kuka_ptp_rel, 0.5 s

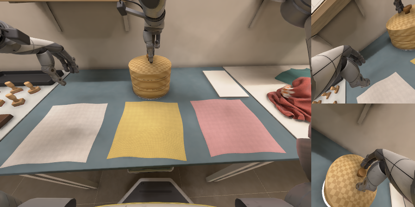R joints 117 44 -81 88 -94 80 -108, 608 24 970, 0 2 -100, 100 0 0, 57, tips 12 13 134, 26 86 136, 7 87 136, -11 44 71. L joints 82 104 -50 125 -89 74 -132, 472 319 953, 10 0 -99, -99 0 -10, 55, tips 13 -15 134, 24 -86 136, 7 -86 135, -11 -87 131. Torso joints 455. Base. Head 0 46. Camera 135 2 1155, 69 0 -72, 0 -100 0

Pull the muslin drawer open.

R: PTP_REL {A1 1.06, A2 9.00, A3 0.98, A4 4.89, A5 2.46, A6 1.27, A7 -3.98}
R: GRIP(54.5)
R: SET_thumb({thumb_x 0.5, thumb_y 1.4, thumb_z 0.1})
R: SET_middle({middle_x 0.0, middle_y -1.1, middle_z 0.0})
L: PTP_REL {A1 0.12, A2 -0.08, A3 0.07, A4 -0.06, A5 0.06, A6 0.19, A7 0.00}
L: GRIP(54.9)
SET_torso({t1 -0.8})
